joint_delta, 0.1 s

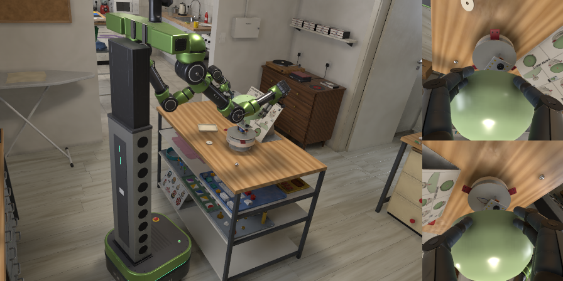R joints 12 42 72 41 -91 159, 694 -240 283, -19 38 -90, -89 -45 0, 71, tips 0 -44 145, 12 44 147, -12 43 147. L joints -19 22 105 -4 -81 -140, 618 -14 280, 10 -41 -91, 97 23 0, 74, tips 0 46 145, 12 -39 146, -12 -51 146. Torso joints 717. Base. Camera -931 -1409 1093, 63 62 -47, 73 -68 9

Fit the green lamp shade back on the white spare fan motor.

R496494506505502509485t500508500i500500500m500476496 L493502496506508505485t500497500i500499500m500506500 B500501500
